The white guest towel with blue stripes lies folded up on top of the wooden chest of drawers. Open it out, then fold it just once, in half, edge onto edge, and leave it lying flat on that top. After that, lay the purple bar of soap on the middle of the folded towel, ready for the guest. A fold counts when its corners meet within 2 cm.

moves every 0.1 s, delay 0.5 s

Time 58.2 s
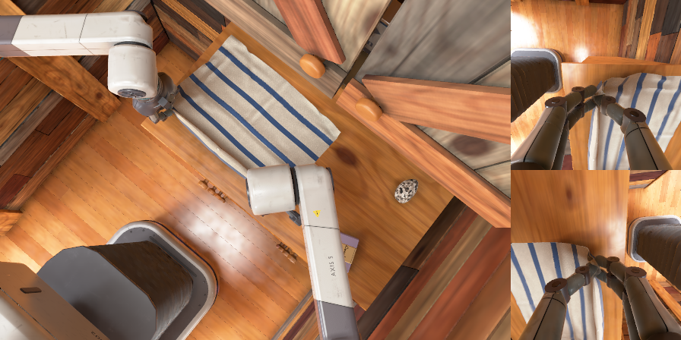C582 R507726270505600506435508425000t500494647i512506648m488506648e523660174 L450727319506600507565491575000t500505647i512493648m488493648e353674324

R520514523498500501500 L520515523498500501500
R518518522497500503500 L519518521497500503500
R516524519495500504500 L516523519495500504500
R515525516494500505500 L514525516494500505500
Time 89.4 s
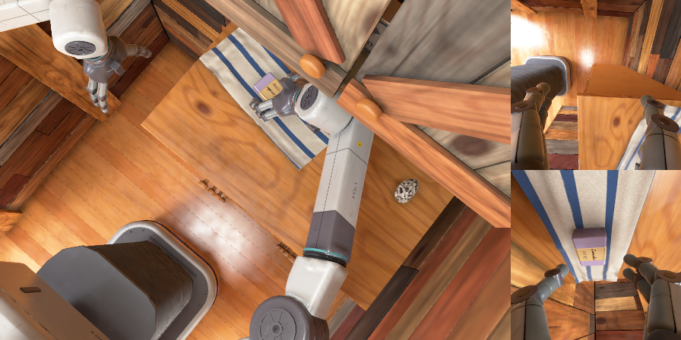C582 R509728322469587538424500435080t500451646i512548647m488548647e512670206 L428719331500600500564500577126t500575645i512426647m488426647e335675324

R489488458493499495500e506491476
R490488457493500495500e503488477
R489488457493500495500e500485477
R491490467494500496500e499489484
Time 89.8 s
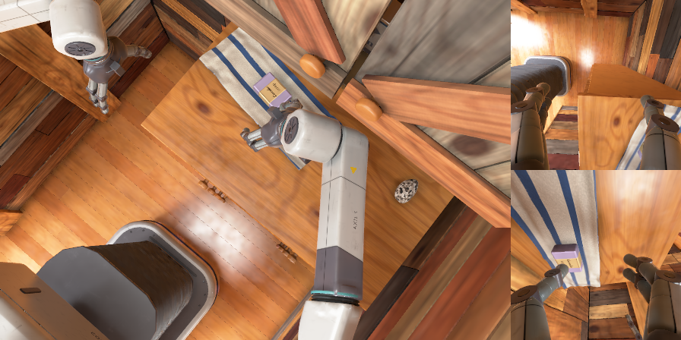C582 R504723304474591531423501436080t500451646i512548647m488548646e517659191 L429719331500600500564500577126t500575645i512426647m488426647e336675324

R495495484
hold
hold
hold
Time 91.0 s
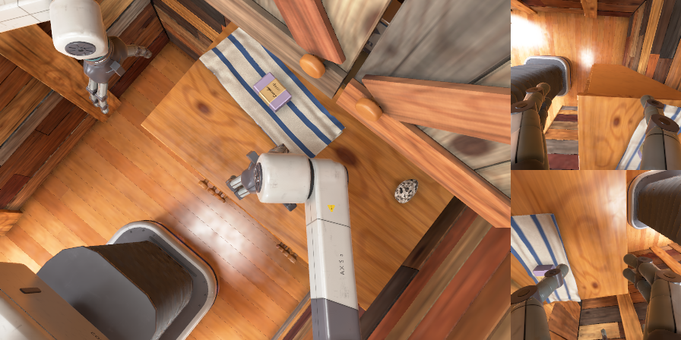C582 R498718282483597520424500435080t500451646i512548647m488548646e518651177 L429719331500600500564500577126t500575645i512426647m488426647e336675324

hold
hold
hold
hold
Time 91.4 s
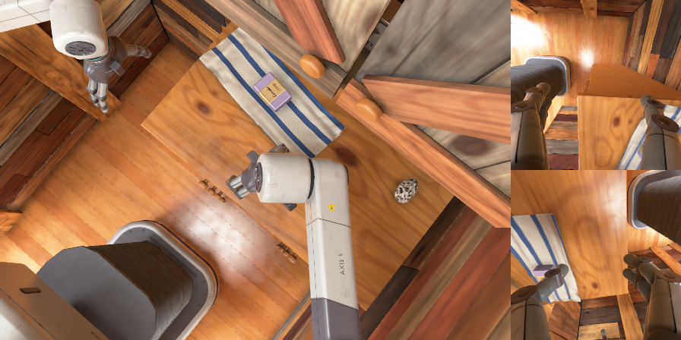C582 R498718282483597520424500435080t500451646i512548647m488548646e518651177 L429719331500600500564500577126t500575645i512426647m488426647e336675324

hold
hold
hold
hold
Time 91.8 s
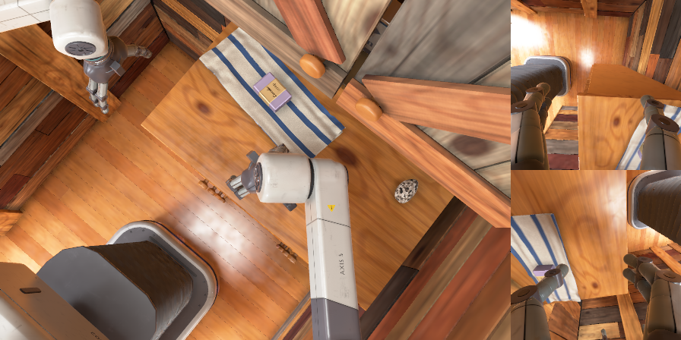C582 R498718282483597520424500435080t500451646i512548647m488548646e518651177 L429719331500600500564500577126t500575645i512426647m488426647e336675324

done
